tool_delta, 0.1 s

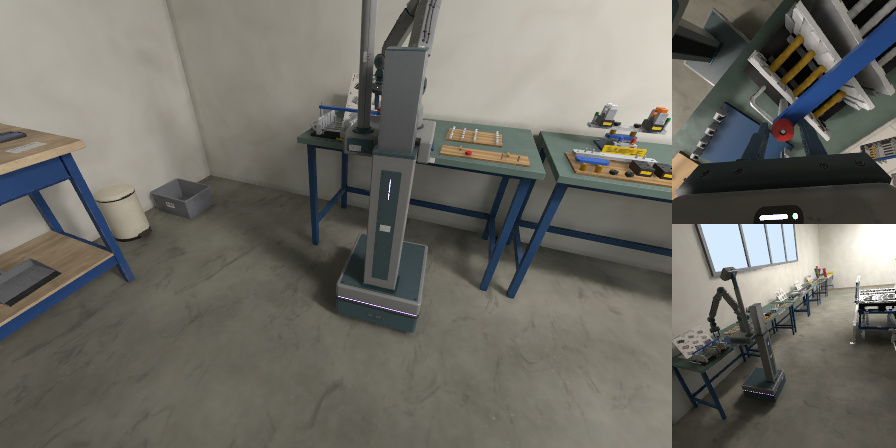R 233 405 1685, 0 100 0, -47 0 88, 44. Base. Camera 569, 0 57 82, 100 0 0

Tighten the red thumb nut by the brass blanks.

R500500500500500439500 B500500500
